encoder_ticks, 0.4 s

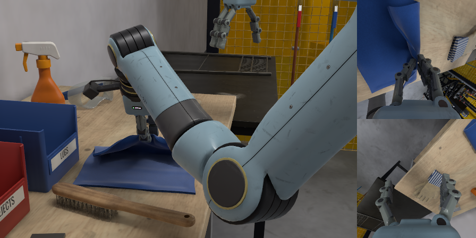R joints 73 -22 35 -7 -109 19, 629 -11 206, 0 0 -100, 0 100 0, 104. L joints 23 20 95 38 -93 -124, 555 293 60, 37 -30 -88, 67 -57 47, 4. Torso joints 530. Camera -155 682 398, 78 -52 -35, -55 -83 0
2878,1800,2451,1970,812,2260,104,2312,2278,3124,2477,986,636,4,530

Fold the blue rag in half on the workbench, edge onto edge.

2877,1800,2452,1969,812,2260,104,2113,2471,3194,2750,1261,622,0,530
